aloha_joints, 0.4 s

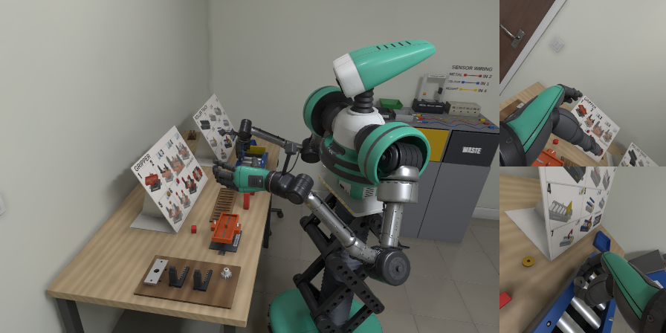R joints -12 29 29 119 -4 -110 75, 281 -543 922, -1 1 -100, -17 -99 0, 17, tips 16 31 124, 23 64 125, 6 64 124, -10 43 56, -22 42 51. L joints 16 31 -3 129 69 -50 68, 460 77 1226, 9 -99 -10, -100 -9 -2, 96, tips 15 12 123, 21 -106 124, 4 -106 125, -13 -107 122, -28 -104 102. Torso joints 333. Base. Camera 683 946 1686, -26 -85 -47, -96 28 3
[0.279, 0.539, -0.049, 2.259, 1.196, -0.878, 1.192, 1.00, 0.015, 0.012, 0.123, 0.021, -0.106, 0.124, 0.004, -0.106, 0.125, -0.013, -0.107, 0.122, -0.028, -0.104, 0.102, -0.217, 0.497, 0.504, 2.071, -0.074, -1.916, 1.316, 0.18, 0.016, 0.031, 0.124, 0.023, 0.064, 0.125, 0.006, 0.064, 0.124, -0.010, 0.043, 0.056, -0.022, 0.042, 0.051, 0.333, 0.000, 0.000, 0.000]

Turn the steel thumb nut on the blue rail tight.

[0.279, 0.539, -0.049, 2.259, 1.196, -0.878, 1.192, 1.00, 0.015, 0.012, 0.123, 0.021, -0.106, 0.124, 0.004, -0.106, 0.125, -0.013, -0.107, 0.122, -0.028, -0.104, 0.102, -0.363, 0.513, 0.586, 2.145, 0.074, -1.720, 1.136, 0.20, 0.016, 0.030, 0.124, 0.023, 0.066, 0.125, 0.006, 0.065, 0.124, -0.010, 0.043, 0.055, -0.021, 0.042, 0.051, 0.333, 0.000, 0.000, -0.001]
